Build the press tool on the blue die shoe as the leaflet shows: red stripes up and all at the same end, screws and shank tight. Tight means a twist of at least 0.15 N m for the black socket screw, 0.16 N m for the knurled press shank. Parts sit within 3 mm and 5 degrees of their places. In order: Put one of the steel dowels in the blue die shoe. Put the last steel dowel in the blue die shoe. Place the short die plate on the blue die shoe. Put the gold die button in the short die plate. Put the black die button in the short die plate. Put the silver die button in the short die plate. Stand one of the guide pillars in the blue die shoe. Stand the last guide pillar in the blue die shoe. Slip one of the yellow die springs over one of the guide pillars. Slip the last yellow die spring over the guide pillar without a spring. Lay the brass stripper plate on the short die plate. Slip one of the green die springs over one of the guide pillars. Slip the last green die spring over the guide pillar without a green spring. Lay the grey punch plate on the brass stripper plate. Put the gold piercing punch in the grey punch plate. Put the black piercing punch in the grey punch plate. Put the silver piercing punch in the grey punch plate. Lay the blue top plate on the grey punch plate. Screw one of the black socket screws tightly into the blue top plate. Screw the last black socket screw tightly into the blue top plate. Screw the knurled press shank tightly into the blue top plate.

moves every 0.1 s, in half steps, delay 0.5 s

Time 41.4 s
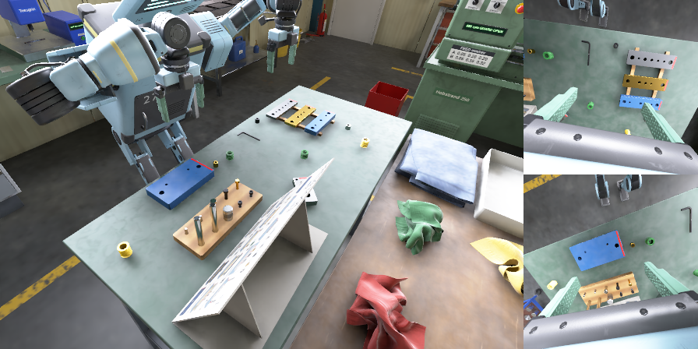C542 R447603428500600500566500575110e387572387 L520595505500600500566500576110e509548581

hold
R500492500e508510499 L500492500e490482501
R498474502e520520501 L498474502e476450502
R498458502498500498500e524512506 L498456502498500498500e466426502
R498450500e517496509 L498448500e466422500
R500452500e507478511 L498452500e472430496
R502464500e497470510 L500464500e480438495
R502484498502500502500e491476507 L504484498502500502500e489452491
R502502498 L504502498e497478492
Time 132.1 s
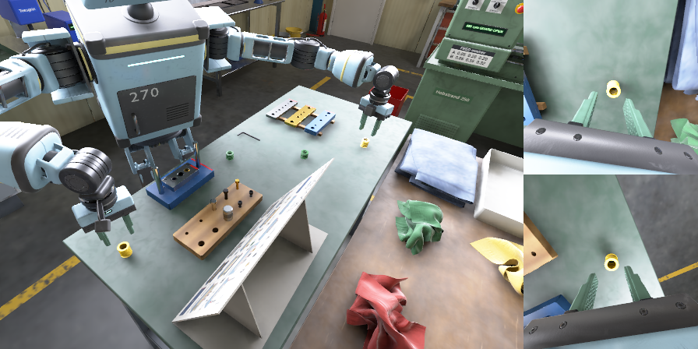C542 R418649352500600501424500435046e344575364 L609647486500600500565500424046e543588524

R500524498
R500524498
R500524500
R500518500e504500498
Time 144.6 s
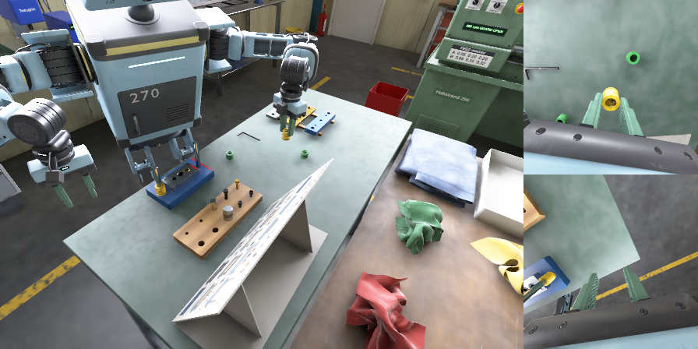C542 R396630366500600500424500435043e318570373 L523634457500600500565500424028e542586533

L400480467e481490395
L400480467
L400480469
L398480469e457464397
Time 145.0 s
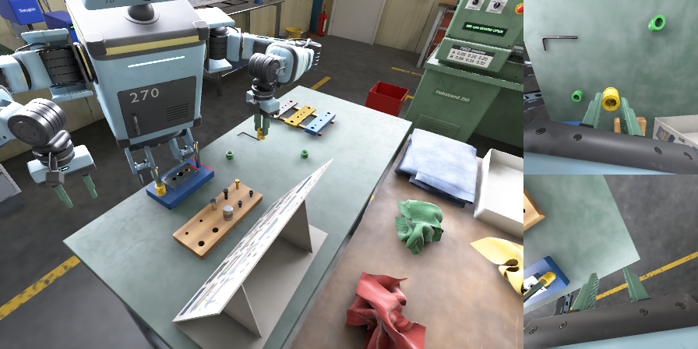C542 R396630366500600500424500435043e319569373 L501630450500600500565500424028e543587516

L400480469e450452403
L404480470e444464408
L416486472
L441498480
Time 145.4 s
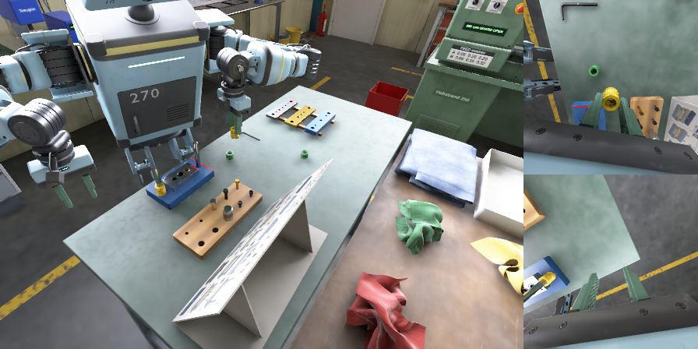C542 R396630366500600500424500435043e318570373 L479625443500600500565500424028e539585493

L465510488
L484518495
L494518498
hold
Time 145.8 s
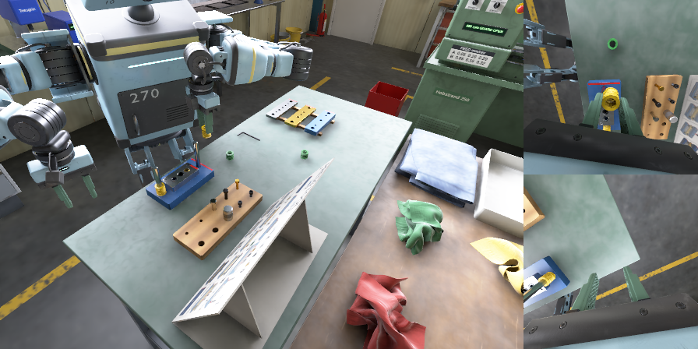C542 R396630366500600500424500435043e318570373 L457621436500600501565500424028e528578471

L500502500
hold
hold
L502500500
